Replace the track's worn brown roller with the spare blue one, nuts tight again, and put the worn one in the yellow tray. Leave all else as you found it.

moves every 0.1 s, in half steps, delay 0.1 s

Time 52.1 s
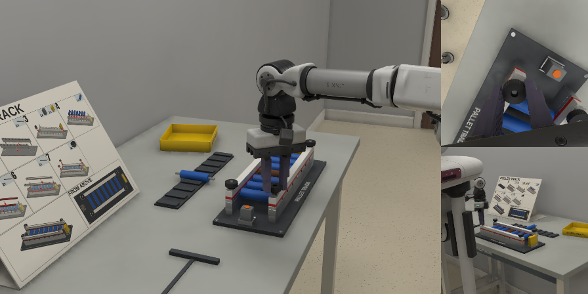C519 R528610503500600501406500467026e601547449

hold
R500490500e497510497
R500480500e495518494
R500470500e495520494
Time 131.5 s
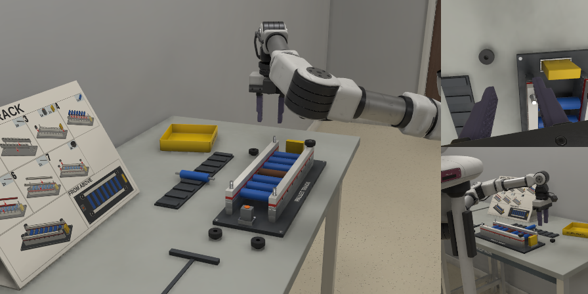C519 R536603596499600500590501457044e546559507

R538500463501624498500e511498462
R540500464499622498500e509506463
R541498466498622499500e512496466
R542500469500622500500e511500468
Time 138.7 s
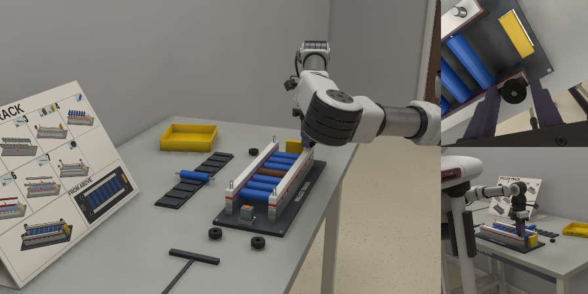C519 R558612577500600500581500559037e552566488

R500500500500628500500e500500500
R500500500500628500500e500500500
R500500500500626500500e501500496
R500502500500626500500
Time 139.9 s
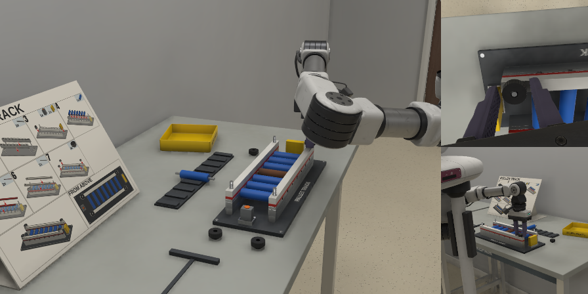C519 R558612577500600501456500410037e552567488

R500500500500628500500e500498500
R500500500500618500482
R500500500500580500500
R500500500500538500500
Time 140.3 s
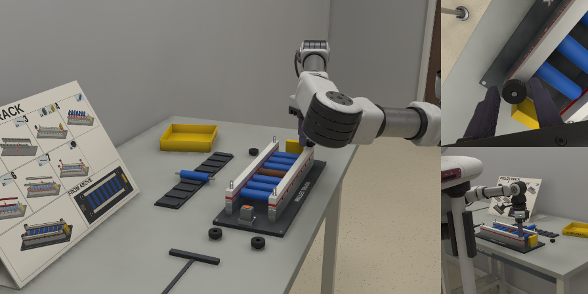C519 R559611577501600501406501466037e551569488

hold
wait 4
R500500500499500502490
hold
hold
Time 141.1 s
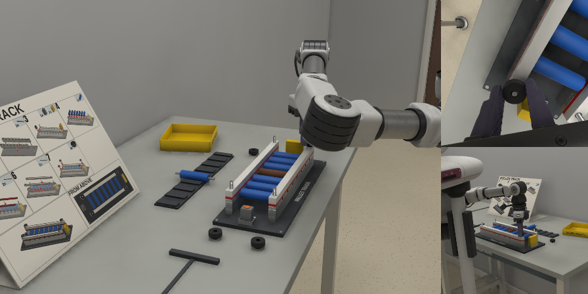C519 R558611577500600501404501471027e551569488

R500500500500452500500
R500500500500402500500
R500500500500374500500
R500500500500372500500
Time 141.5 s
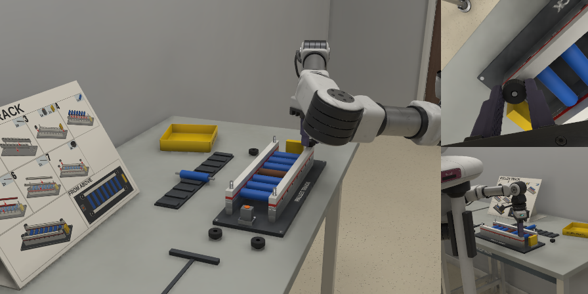C519 R559611577500600501433501426027e552564487

R500500500500374500500
R500500500500374500500
R498500499500372500500e521442498
R498500499498372499500e513462498
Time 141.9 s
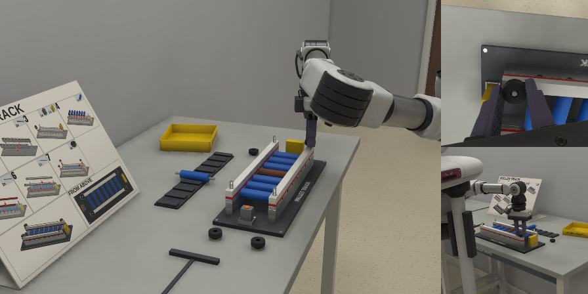C519 R559611577500600501515501401027e556554486

R499500498498372499500e506482500
R499500498500372500500e498508501
R499500498500372500500e502496501
R499500498498374499500e498504501
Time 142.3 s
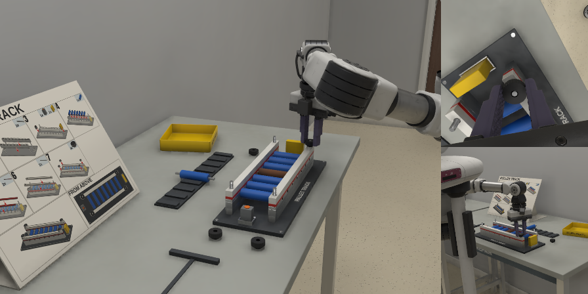C519 R559611577500600500586501449027e556552486

R499500498498374499500e502494501
R499502498500372500500e498506499
R501502496500372500500e503494497
R501502496500372500500e498504499
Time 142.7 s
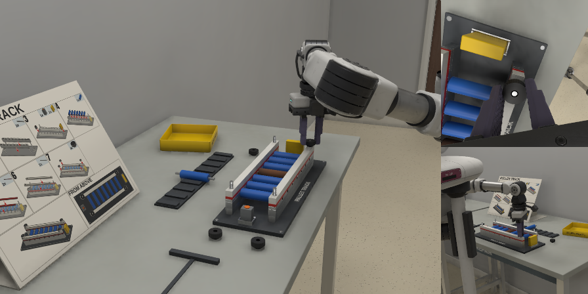C519 R558611577500600500594500535027e557552487

R501502496499374498500e503492503
R501502498499374498500e498504501
R501502498501372498500e501502498
R501502498500372500500e496512501
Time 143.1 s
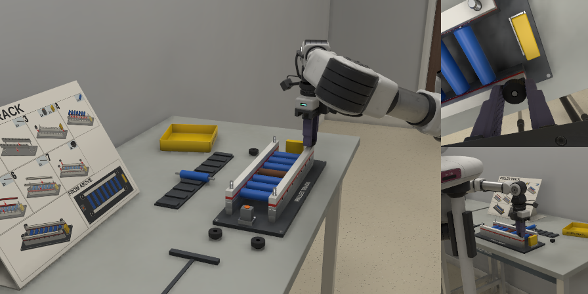C519 R558611577500600500533500595027e557551487

R501502498500372500500e501500498
R501500498500374500500e498506499
R501502498500374500500
R500502500501380498515e513472500
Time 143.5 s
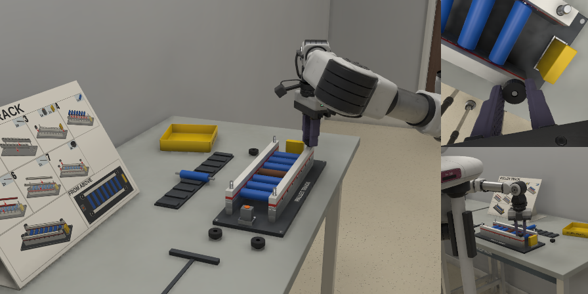C519 R558611577500600500448500585027e557551487

R502502501500418500510
R502502501500462500500
R502502499500490500500
hold
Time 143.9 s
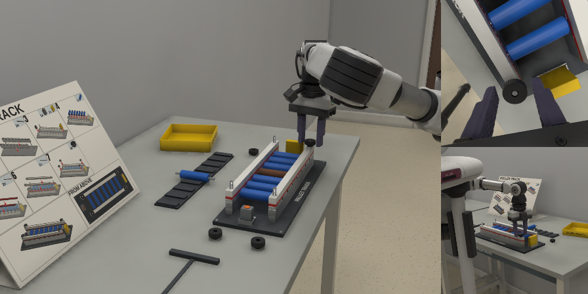C519 R558612577500600500420500560037e559547487

hold
hold
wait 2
R498500501500550500500
R498500501500598500500e479546500
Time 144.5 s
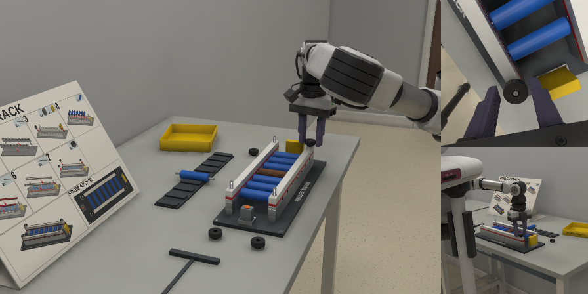C519 R558611577500600500426500568037e558548487

R500500500500626500500
R500500500500626500500
R500500500500628500500
R500500500500628500500e482554503
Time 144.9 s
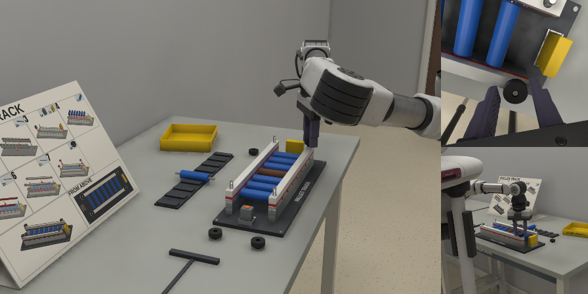C519 R558611577500600500505500600037e554558487

R500500500500628500500
R502500501500626500500
R500500500500626500500e497510503
R500500500500626500500
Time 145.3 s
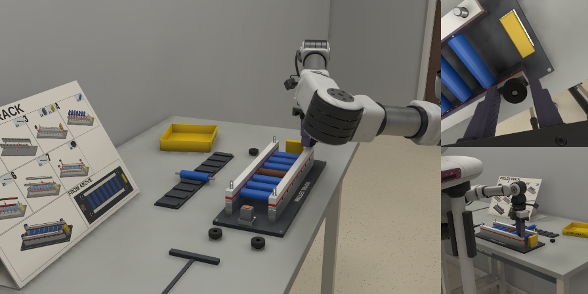C519 R559611577500600500581500559037e552566488

R500498500499626502500e502490499
R500500500500628500500e500500500
R500500500500628500500e498508499
R500500500500628500500e501502498
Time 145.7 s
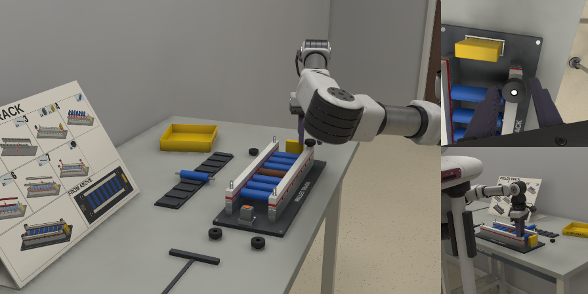C519 R559611577500600500597500475037e551567488

R500500500500626500500
R501500498500626500500e504492495
R500502500500628500500e501500498
R498500499500628500500e499502502
